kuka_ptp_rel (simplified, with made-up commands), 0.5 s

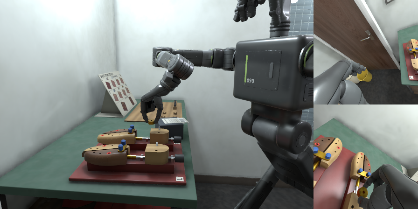R joints 95 29 -98 111 59 -103 120, 467 -126 136, -1 0 -100, 76 -64 -1, 10, tips 15 29 124, 15 64 126, 6 45 63, -10 43 56, -22 42 51. L joints 134 55 -79 117 98 -105 67, 358 224 446, 0 0 -100, -100 -10 0, 96, tips 15 12 123, 21 -106 124, 4 -106 125, -13 -107 122, -28 -104 102. Torso joints 299. Base. Camera 736 569 361, -38 -90 -22, -92 39 0

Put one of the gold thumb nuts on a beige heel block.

R: PTP_REL {A1 -1.38, A2 -18.42, A3 -0.20, A4 -17.87, A5 1.53, A6 -0.34, A7 1.97}
R: GRIP(0.0)
L: PTP_REL {A1 0.02, A2 -0.11, A3 0.00, A4 0.02, A5 0.02, A6 -0.02, A7 0.11}
